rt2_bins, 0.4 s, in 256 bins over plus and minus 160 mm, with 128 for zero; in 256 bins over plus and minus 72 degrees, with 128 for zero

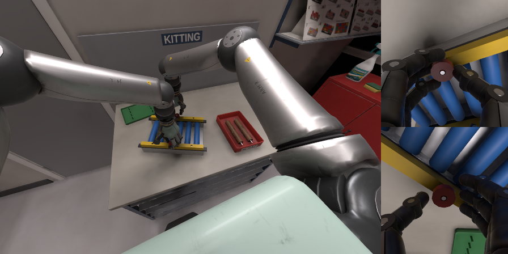R 667 -162 952, 0 1 -100, -27 96 1, 41, tips 0 -30 145, 23 28 147, 0 28 147, -23 28 146. L 492 -75 951, 0 1 -100, 78 62 1, 25, tips 0 19 144, 23 -8 144, 0 -23 147, -23 -11 144. Base. Head -22 49. Camera 129 -30 1478, 60 -25 -76, -38 -93 0

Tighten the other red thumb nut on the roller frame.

0 128 127 128 128 128 214 173 128 128 128 128 128 128 128 128 128 128 128 128 128 128 128 127 128 42 234 128 133 129 128 125 128 128 124 130 128 126 129 128 128 128 128 128
